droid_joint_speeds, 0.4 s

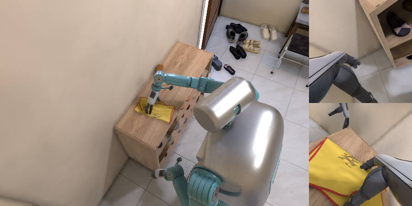R joints 63 23 -36 68 72 -81 -64, 614 -155 636, 0 -2 -100, 9 100 -2, 96, tips 15 -11 123, 21 103 125, 4 110 125. L joints -3 24 -29 131 -13 -85 56, 342 191 543, -19 -7 -98, -92 -33 20, 96, tips 15 12 123, 21 -106 124, 4 -106 125. Torso joints 113. Camera 169 425 1853, 32 -42 -85, -86 -51 -7

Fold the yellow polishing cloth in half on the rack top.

[-0.02, 0.02, 0.04, 0.00, 0.06, 0.00, -0.04, 0.00, 0.000, 0.000, 0.000, 0.000, 0.000, 0.000, 0.000, -0.012, -0.001, 0.00, 0.00, 0.00, 0.00, 0.00, 0.00, 0.00, 0.00, 0.000, 0.000, 0.000, 0.000, 0.000, 0.000, 0.000, 0.000, 0.000, 0.000]
